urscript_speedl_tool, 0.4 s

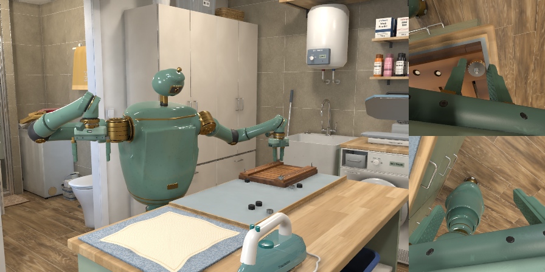R -430 285 1387, 0 100 0, -100 0 -10, 110. L 420 434 2074, 0 100 0, 91 0 41, 33. Base. Camera 497, 0 14 99, 100 0 0

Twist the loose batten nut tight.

speedl(in_tool([0.000, 0.000, 0.000, 0.00, 0.00, 0.00]), a=5) # right
rq_move(0) # right
speedl(in_tool([-0.001, 0.001, -0.001, 0.00, 0.00, -0.50]), a=5) # left
rq_move(178) # left
set_base([0.000, 0.000, 0.000])
